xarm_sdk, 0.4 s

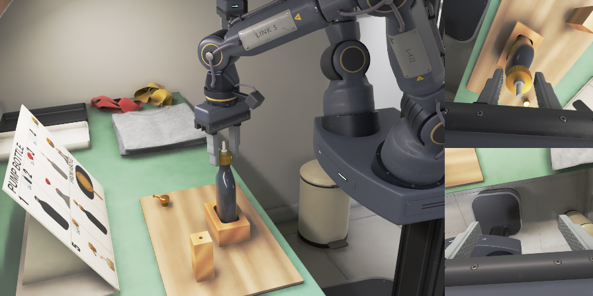R 373 -245 345, 0 0 -100, 0 -100 0, 110. L 477 105 197, 0 0 -100, 88 47 0, 43. Base. Camera 661 960 633, -19 -88 -43, -97 22 -4
right.set_servo_cartesian([372.9, -245.4, 345.4, -180.0, 0.1, -0.1])
right.set_gripper_position(850)
left.set_servo_cartesian([477.5, 105.3, 196.6, -179.9, 0.1, 117.9])
left.set_gripper_position(336)
base.move(0.0, 0.0, 0.0)

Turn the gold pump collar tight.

right.set_servo_cartesian([373.0, -245.1, 345.6, -180.0, 0.0, -0.1])
left.set_servo_cartesian([477.5, 105.5, 196.7, -179.9, 0.0, 167.4])
base.move(0.0, -0.1, 0.0)
